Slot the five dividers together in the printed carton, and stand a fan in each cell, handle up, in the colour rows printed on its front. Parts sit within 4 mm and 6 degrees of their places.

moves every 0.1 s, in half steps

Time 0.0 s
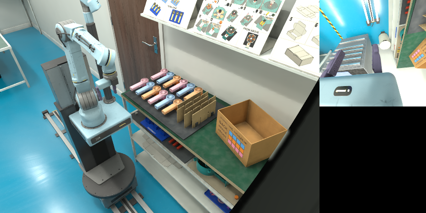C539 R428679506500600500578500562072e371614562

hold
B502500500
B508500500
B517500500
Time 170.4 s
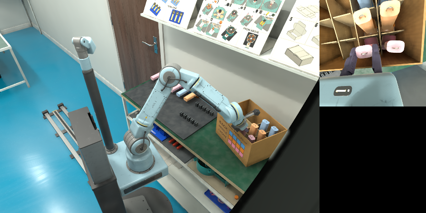C539 R595729475552582523541500409035e502648492

R501524498
R500506500
hold
hold
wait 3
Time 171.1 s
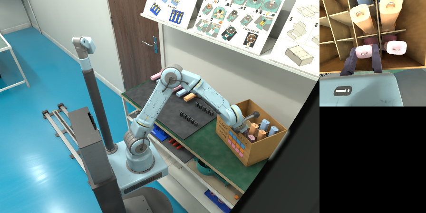C539 R595731475552582524542500409035e504649491

R502500501
hold
hold
hold
R496504498
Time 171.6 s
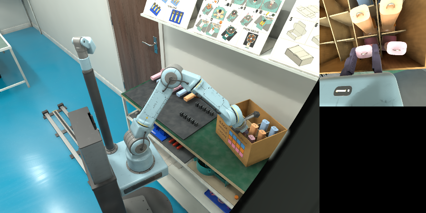C539 R595731475552582524542500409035e504649491

R495508498
R495506498498500499500
hold
R501502498499494502500
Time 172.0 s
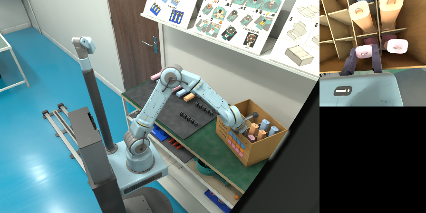C539 R594732474552582524542500409035e503649491

R504502500503488503500
R503502499
hold
hold
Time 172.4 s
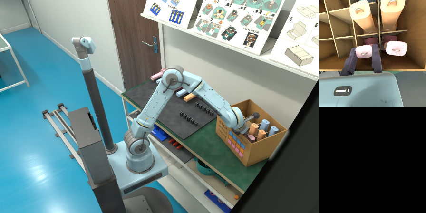C539 R595732474550582527546501411035e505649489

hold
R502502501500498500515
R502502501500498500506
hold
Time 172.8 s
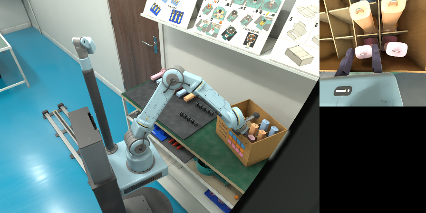C539 R595733474550582528547501412042e505650489

hold
hold
R501500498
R502500496
hold
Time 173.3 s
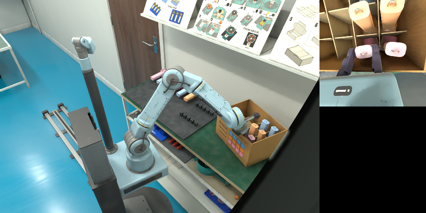C539 R595732474550582528547501412041e506650489

hold
hold
R496484494
R491466491
R482444501497494501500
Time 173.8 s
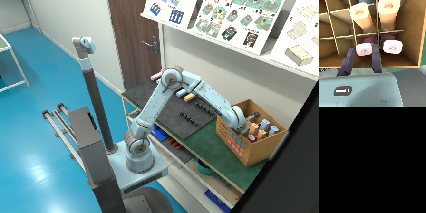C539 R594729473550582528547501412041e503648489

R474438519493486506500
R454458549484470510500
R438484579477454516500
R430498596474446519500
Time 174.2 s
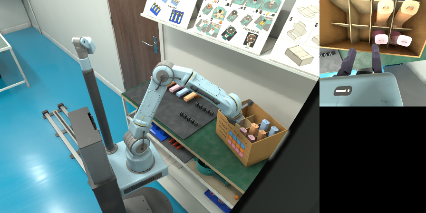C539 R585720483538588528565496424041e493643490

R430502596474444519500
R430502596474444519500
R432502597473444516500
R431502598474444514500
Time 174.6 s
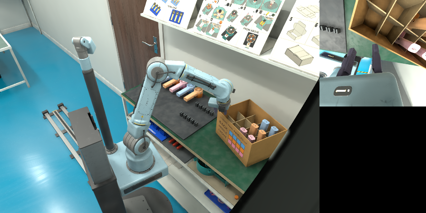C539 R570720504515597520591494459041e486641496

R431504598475442513500
R431506598476442509500
R431508600477440507500
R431510600479440504500
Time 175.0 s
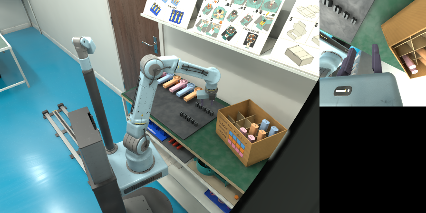C539 R554721525503600505600497503041e480641502

R433514599481440498500
R432516601483440494500
R433516599483440494500
R434516602485440493500e471510544
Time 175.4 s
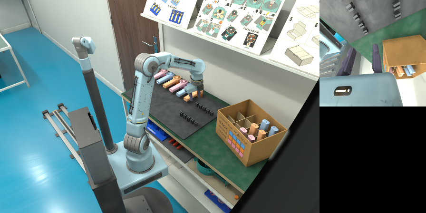C539 R539724547506600493587498548041e474642509

R437516601488440492500
R435520605490440489500
R434524608491440487500
R434526608492440488500
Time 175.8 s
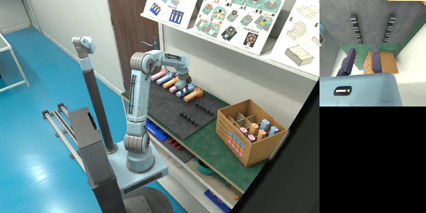C539 R525728571519598490556498583041e467645519

R437528605494440489500
R437530605497440488500
R434530608499440487500
R435532605499442487500
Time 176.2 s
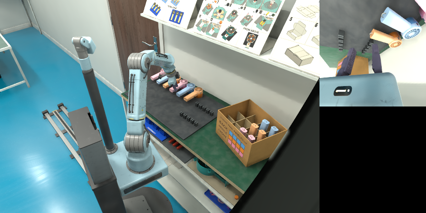C539 R513734592530595496518498598041e462650530

R437536601501442487500
R434538606502440486500
R434536606504440486500
R436534603503444488500
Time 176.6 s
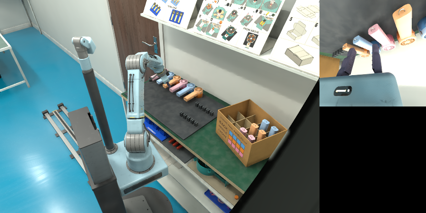C539 R496743618538591515468498595041e457658541

R442532594502448490500
R452526577503458493500
R467518553503470493500
R483510528502484496500
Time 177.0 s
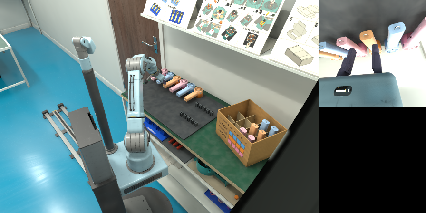C539 R485749635537589528439500579041e454666549

hold
hold
hold
hold
hold
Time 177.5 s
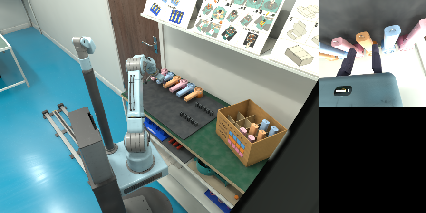C539 R485749635536589529437500578041e454666549

hold
R501500498
hold
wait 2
R504514502510500487511
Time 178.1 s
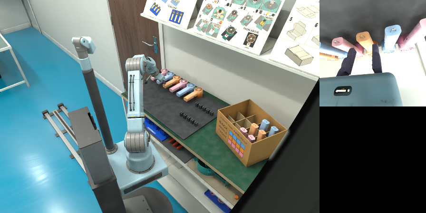C539 R485749635536589529438500578041e454666549

R507526503520500476500
R505530502523500473500
R510528502524500471500
R507526503520500474500
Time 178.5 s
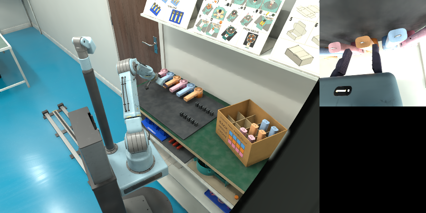C539 R487755636552574542438500578052e438670551

R506522505516500479500
R514518504511500485500
R515516505
R514510504
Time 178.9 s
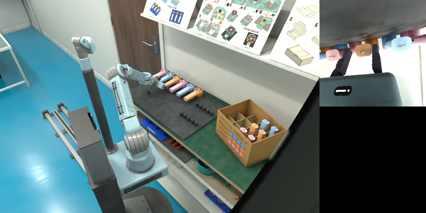C539 R490759637560564548437500578052e425679555

hold
hold
hold
R501500498500500500460
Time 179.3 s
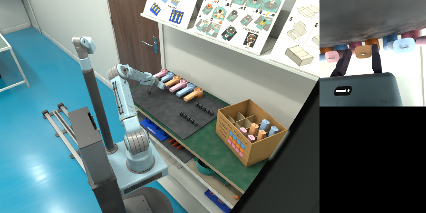C539 R490760637560564548437500578052e426680555

R501500498500500500460
R500500500500500500460
R499500502500500500460
R500500500500500500490
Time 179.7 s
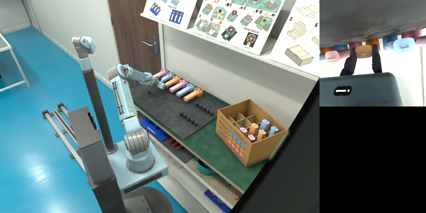C539 R490760637560564548437500578035e426680555

R500500500500500500490
R500500500500500500490
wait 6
R499500502
hold
hold
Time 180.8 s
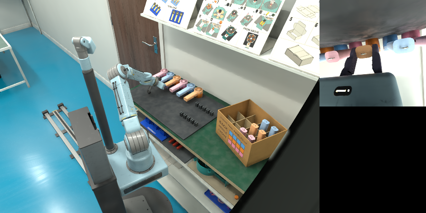C539 R490760637560564548438500578035e426680555

R500468500494500508500
R501430498489500515500
R506398496485500519500
R504390495483502523500
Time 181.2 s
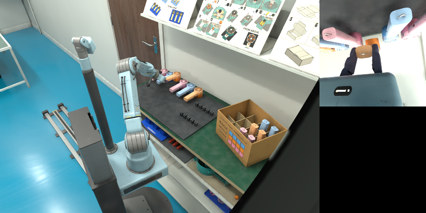C539 R491744637552575541438500579035e442667549

R510392474484516530500
R514406445485528537500
R519430423487538538500
R525450410491546535500
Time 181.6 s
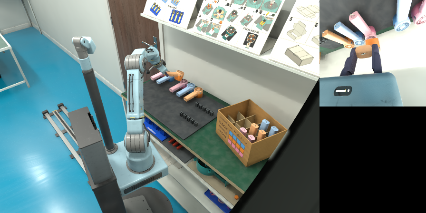C539 R494727626539589525455495589035e456656538

R523460405491552533500
R524462403493552534500
R528462405495552535500
R529462408496554533500
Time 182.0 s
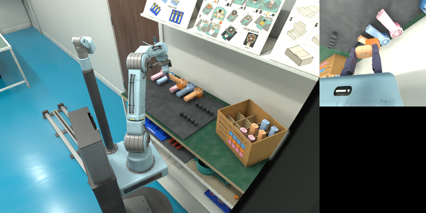C539 R500717603518598507499493600035e461648527

R529460412497554531500
R532456416499556530500
R536456424503556528500
R538456431506556527500
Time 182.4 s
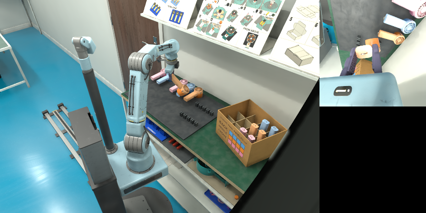C539 R507708586499600505541496591035e466643516

R541456438509558524500
R547458444511558518500
R553460447513560515500
R557462447514560513500
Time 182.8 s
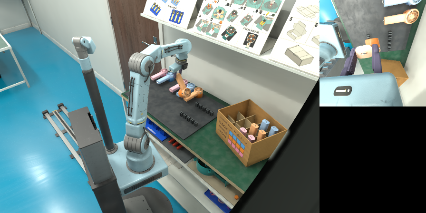C539 R517699573490598517577497563035e468639506

R565464448515560511500
R573468450516558509500
R580470449516558507500
R584470446515558505500
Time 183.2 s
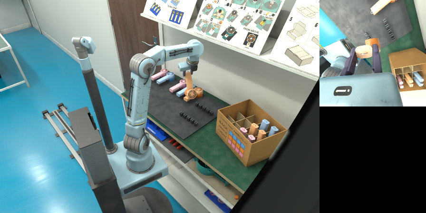C539 R532693563493595531596498528035e470638499

R588476441516558503500
R593482435518560499500
R597484425517560497500
R598484419515558496500
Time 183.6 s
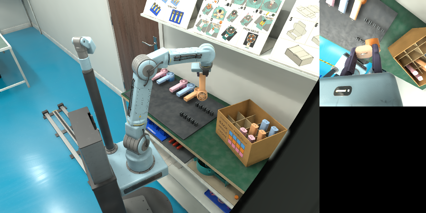C539 R552688549509590543598498483035e472637495

R596486414513556495500
R592490412511554494500
R590492409510552492500
R590496407510550492500
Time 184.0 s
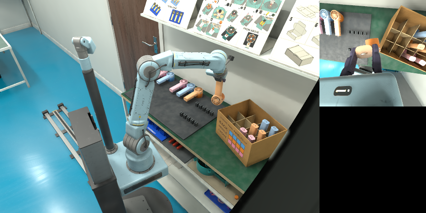C539 R573685529531585543582498444035e477638493

R590494407510550492500e534512513
R590492409510550492500
R584494411508546493500
R578498410506542492500
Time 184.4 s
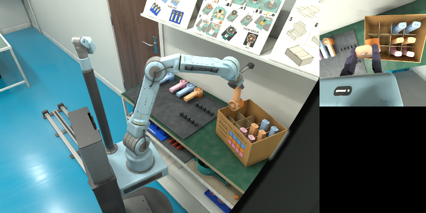C539 R594684506552579532553500415035e485641495

R563500428505534494500
R545500448504526495500
R525500474502514496500
hold
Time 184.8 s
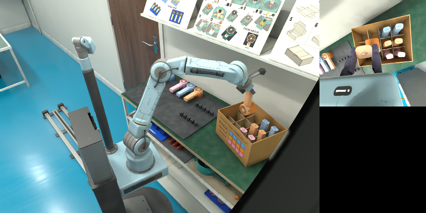C539 R603684497559577526538501408035e492644497

hold
hold
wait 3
R501500503
hold
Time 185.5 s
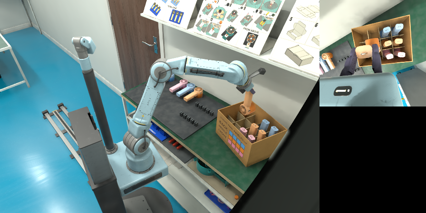C539 R603684497559576525538501408035e492644497

hold
hold
R500526500
R502554501
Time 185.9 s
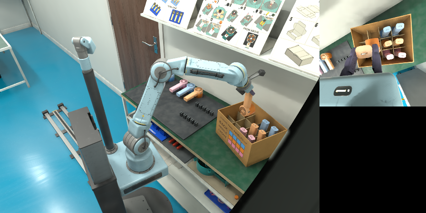C539 R603688497559576525539501408035e492644497

R504566502499500502500
R504568502
R503566499
R503566499499500502500
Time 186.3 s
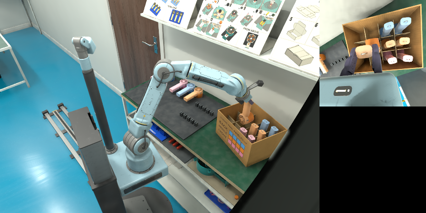C539 R604703497559577525538501408035e495646498

R504566502498502504500
R503568503498502505500
R504566502498502505500
R504562500498502505500
